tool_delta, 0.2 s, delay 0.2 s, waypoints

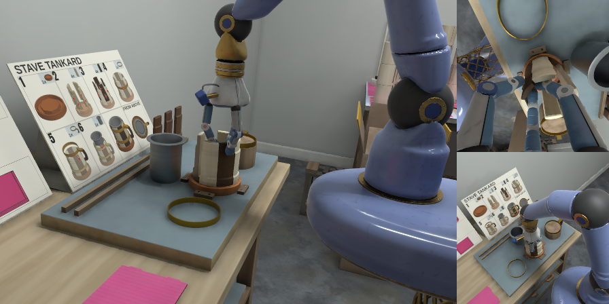R 16 284 845, 2 100 -1, -44 2 90, 16, tips 0 -25 146, 10 6 147, -10 6 147. Base. Camera 1220, 3 33 94, 100 -9 0

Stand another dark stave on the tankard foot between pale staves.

R499503491500500499501t500500500i501500500m500500500 B500500500
